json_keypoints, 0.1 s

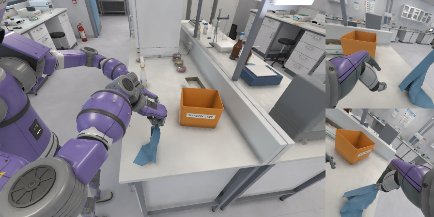R 512 -31 221, 4 0 -100, 100 0 4, 0, tips 15 39 125, 16 52 126, 6 45 63, -11 43 55. L 507 150 114, 4 -68 -73, -100 -2 -4, 26, tips 15 -18 124, 15 -75 126, 6 -43 74, -10 -40 66. Camera 474 -427 673, 11 73 -68, 99 -13 2
{"right": {"points": [507.0, -31.3, 340.9, 501.8, -31.2, 220.6, 521.8, -31.2, 221.4], "thumb": [15.1, 39.0, 125.3], "index": [16.4, 52.4, 125.9], "middle": [6.2, 44.7, 62.8], "ring": [-10.8, 43.0, 55.4]}, "left": {"points": [501.8, 232.0, 202.0, 483.7, 149.7, 113.6, 529.7, 150.5, 115.3], "thumb": [14.6, -18.2, 124.3], "index": [15.3, -75.0, 125.5], "middle": [6.2, -43.4, 74.2], "ring": [-9.8, -40.4, 65.8]}}

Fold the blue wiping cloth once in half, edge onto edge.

{"right": {"points": [504.7, -26.6, 367.7, 497.4, -26.9, 247.5, 517.7, -26.9, 248.0], "thumb": [16.6, 55.1, 119.7], "index": [18.9, 37.5, 120.6], "middle": [6.2, 44.7, 62.7], "ring": [-10.8, 43.0, 55.3]}, "left": {"points": [497.1, 240.6, 196.8, 477.8, 149.9, 117.3, 523.1, 150.5, 118.5], "thumb": [15.0, -19.1, 124.2], "index": [15.2, -75.0, 125.5], "middle": [6.2, -43.6, 74.7], "ring": [-9.8, -40.5, 65.4]}}
